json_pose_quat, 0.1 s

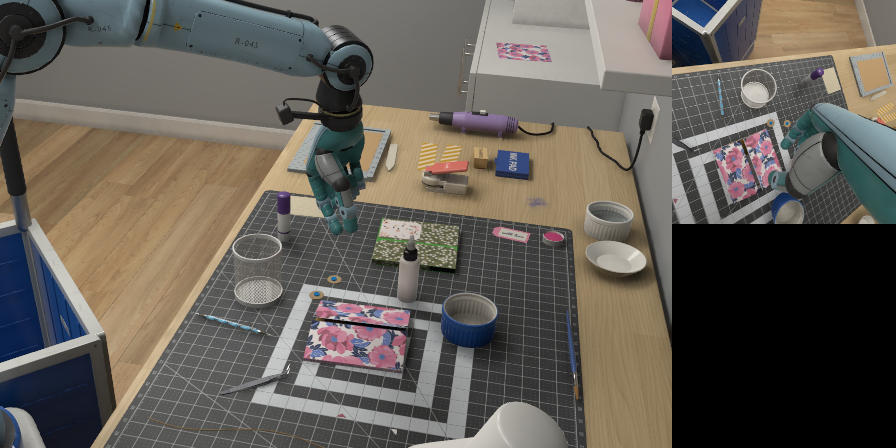R 349 609 177, 55 0 -84, -83 14 -54, 24, tips 17 27 148, 18 85 150, 7 52 88, -12 48 79, -26 47 71. Camera 1239 8 814, -72 47 -51, 54 84 3
{"arm": {"position": [0.349, 0.609, 0.177], "rotation": [0.215, -0.629, 0.723, -0.186], "gripper": 0.024, "thumb": [0.017, 0.027, 0.148], "index": [0.018, 0.085, 0.150], "middle": [0.007, 0.052, 0.088], "ring": [-0.012, 0.048, 0.079], "little": [-0.026, 0.047, 0.071]}}

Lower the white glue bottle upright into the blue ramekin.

{"arm": {"position": [0.353, 0.642, 0.169], "rotation": [0.204, -0.587, 0.777, -0.099], "index": [0.017, 0.085, 0.149], "little": [-0.025, 0.047, 0.071]}}
